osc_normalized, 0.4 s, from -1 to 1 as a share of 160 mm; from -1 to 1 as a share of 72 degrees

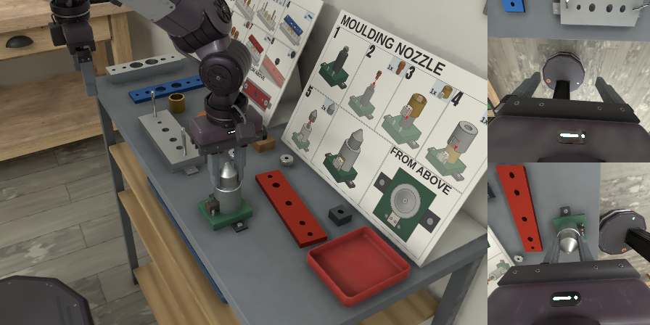R 542 -353 86, 0 0 -100, -100 1 0, 34. L 375 -31 164, 0 0 -100, 0 -100 0, 110. Base. Camera 279 -953 611, 35 72 -60, 90 -43 1

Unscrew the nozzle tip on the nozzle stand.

[0.000, -0.002, 0.001, 0.001, -0.001, 0.451, 0.50, 0.000, 0.000, 0.000, 0.000, 0.000, 0.000, -1.00, 0.000, 0.000, 0.000]
